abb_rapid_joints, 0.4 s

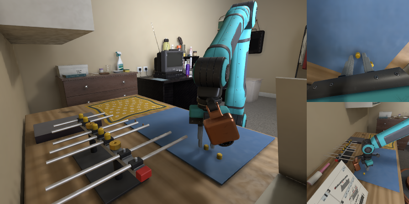R joints -4 4 115 0 61 -21, 650 43 31, 0 0 -100, -42 91 0, 26. Base. Camera 1112 200 303, -75 -60 -27, -62 79 -3
MoveAbsJ [-4.1,3.8,114.9,0.2,61.1,-21.1], vmax, fine, tool0;
g_MoveTo 25.8;
Set_base [0.0,0.0,0.0];

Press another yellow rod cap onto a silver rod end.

MoveAbsJ [-4.0,4.2,115.6,0.2,60.0,-21.2], vmax, fine, tool0;
